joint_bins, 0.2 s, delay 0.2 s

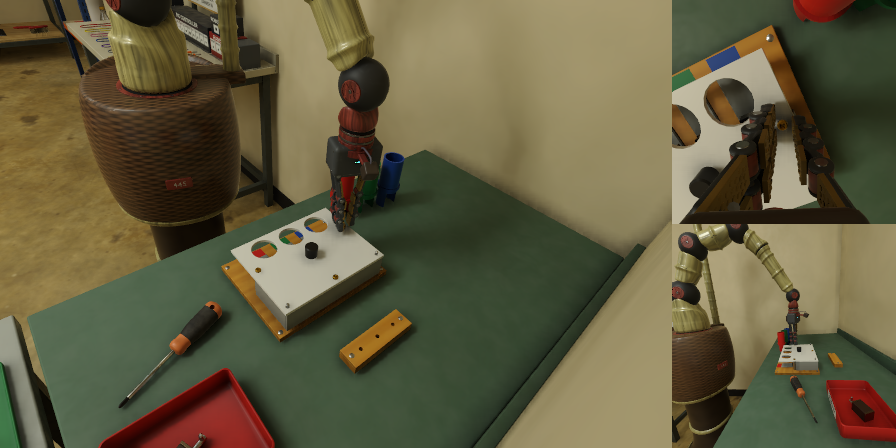R joints -33 22 37 87 0 34 -143, 506 305 92, -1 -1 -100, 9 100 -1, 15. Torso joints 300. Base. Camera 1033 9 581, -68 36 -64, 40 91 9

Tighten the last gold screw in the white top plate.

128 128 128 128 128 128 128 14 128 128 128 128
